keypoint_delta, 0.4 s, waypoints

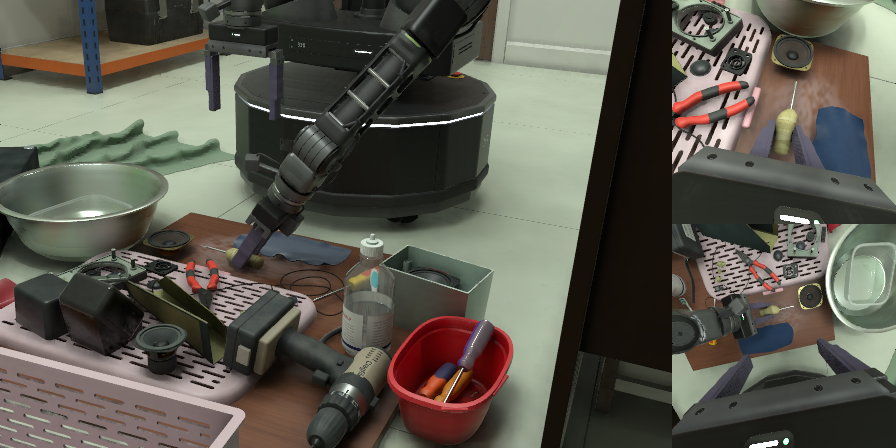R -150 329 1282, 0 100 0, -92 0 40, 110. L -142 579 1198, -49 85 21, 39 0 92, 30. Camera 615, 1 39 92, 100 -3 0

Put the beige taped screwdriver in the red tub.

R500500500500499500500500500 L572367470470498431507498484
